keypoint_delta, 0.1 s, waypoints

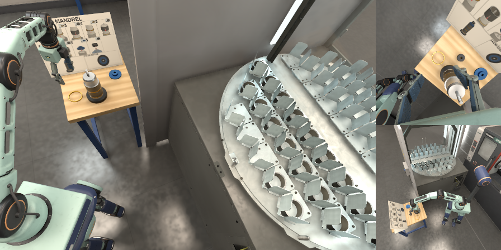R -488 826 679, -5 100 0, 17 1 99, 91. Base. Camera 1032, 12 88 47, 99 -14 0

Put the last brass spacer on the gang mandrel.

R476600501507500498509500498 B500500500
